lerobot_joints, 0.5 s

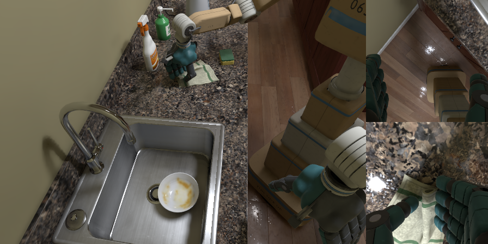R joints 18 41 82 -149 100 -97, 492 -528 904, 1 -15 -99, 9 -98 16, 30, tips 0 -29 180, 43 27 184, 14 27 184, -14 27 184, -43 27 184. L joints 53 15 63 18 -115 99, 652 242 1037, 0 0 -100, 0 -100 0, 156, tips 0 97 180, 43 -93 183, 14 -93 183, -14 -93 183, -43 -93 183. Torso joints 629. Camera 974 258 1650, -32 -56 -77, -81 58 -8
{"right_j1.pos": 18.0, "right_j2.pos": 41.0, "right_j3.pos": 82.3, "right_j4.pos": -148.5, "right_j5.pos": 100.0, "right_j6.pos": -96.5, "right_grip.pos": 19, "right_thumb_x.pos": 0.0, "right_thumb_y.pos": -29.5, "right_thumb_z.pos": 180.5, "right_index_x.pos": 42.7, "right_index_y.pos": 26.6, "right_index_z.pos": 183.8, "right_middle_x.pos": 14.2, "right_middle_y.pos": 26.6, "right_middle_z.pos": 183.8, "right_ring_x.pos": -14.2, "right_ring_y.pos": 26.6, "right_ring_z.pos": 183.8, "right_little_x.pos": -42.7, "right_little_y.pos": 26.6, "right_little_z.pos": 183.8, "left_j1.pos": 53.1, "left_j2.pos": 15.2, "left_j3.pos": 63.5, "left_j4.pos": 17.6, "left_j5.pos": -114.6, "left_j6.pos": 99.3, "left_grip.pos": 100, "left_thumb_x.pos": 0.0, "left_thumb_y.pos": 96.6, "left_thumb_z.pos": 180.2, "left_index_x.pos": 42.7, "left_index_y.pos": -93.4, "left_index_z.pos": 183.4, "left_middle_x.pos": 14.2, "left_middle_y.pos": -93.4, "left_middle_z.pos": 183.4, "left_ring_x.pos": -14.2, "left_ring_y.pos": -93.4, "left_ring_z.pos": 183.4, "left_little_x.pos": -42.7, "left_little_y.pos": -93.4, "left_little_z.pos": 183.4, "t1.pos": 629.1}

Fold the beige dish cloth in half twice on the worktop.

{"right_j1.pos": 17.9, "right_j2.pos": 41.8, "right_j3.pos": 81.4, "right_j4.pos": -145.5, "right_j5.pos": 99.3, "right_j6.pos": -96.7, "right_grip.pos": 29, "right_thumb_x.pos": 0.0, "right_thumb_y.pos": -40.9, "right_thumb_z.pos": 180.4, "right_index_x.pos": 42.7, "right_index_y.pos": 33.9, "right_index_z.pos": 183.8, "right_middle_x.pos": 14.2, "right_middle_y.pos": 34.9, "right_middle_z.pos": 183.8, "right_ring_x.pos": -14.2, "right_ring_y.pos": 33.9, "right_ring_z.pos": 183.8, "right_little_x.pos": -42.7, "right_little_y.pos": 33.9, "right_little_z.pos": 183.8, "left_j1.pos": 53.1, "left_j2.pos": 15.2, "left_j3.pos": 63.4, "left_j4.pos": 17.6, "left_j5.pos": -114.6, "left_j6.pos": 99.3, "left_grip.pos": 100, "left_thumb_x.pos": 0.0, "left_thumb_y.pos": 96.6, "left_thumb_z.pos": 180.2, "left_index_x.pos": 42.7, "left_index_y.pos": -93.4, "left_index_z.pos": 183.4, "left_middle_x.pos": 14.2, "left_middle_y.pos": -93.4, "left_middle_z.pos": 183.4, "left_ring_x.pos": -14.2, "left_ring_y.pos": -93.4, "left_ring_z.pos": 183.4, "left_little_x.pos": -42.7, "left_little_y.pos": -93.4, "left_little_z.pos": 183.4, "t1.pos": 629.0}
